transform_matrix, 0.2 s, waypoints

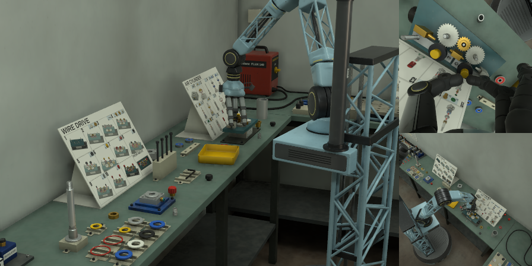R 590 -149 102, 4 1 -100, -72 70 -2, 5, tips 0 -17 158, 30 114 165, 0 12 160, -30 114 165. Base. Camera -812 2098 809, 55 -78 -28, -82 -57 -1
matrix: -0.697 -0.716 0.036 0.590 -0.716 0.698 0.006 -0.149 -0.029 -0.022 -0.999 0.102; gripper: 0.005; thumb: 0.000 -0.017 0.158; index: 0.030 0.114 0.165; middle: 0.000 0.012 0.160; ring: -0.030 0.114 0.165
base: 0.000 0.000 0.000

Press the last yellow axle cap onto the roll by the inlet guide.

matrix: -0.697 -0.716 0.036 0.590 -0.716 0.698 0.006 -0.149 -0.029 -0.022 -0.999 0.099; gripper: 0.000; thumb: 0.000 -0.015 0.156; index: 0.030 0.115 0.165; middle: 0.000 0.008 0.158; ring: -0.030 0.115 0.165
